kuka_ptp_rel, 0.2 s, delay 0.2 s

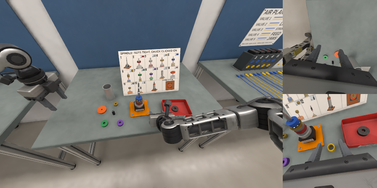R joints 63 35 -109 124 1 -83 -78, 411 -85 55, 76 8 -64, 10 -100 0, 54. L joints 113 76 -116 110 94 -85 117, 388 371 181, 0 0 -100, 99 -10 0, 58. Torso joints 485. Base. Head 0 46. Camera 121 0 509, 70 0 -72, 0 -100 0

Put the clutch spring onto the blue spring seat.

R: PTP_REL {A1 -1.94, A2 -0.85, A3 -1.01, A4 -3.05, A5 -2.33, A6 1.72, A7 1.14}
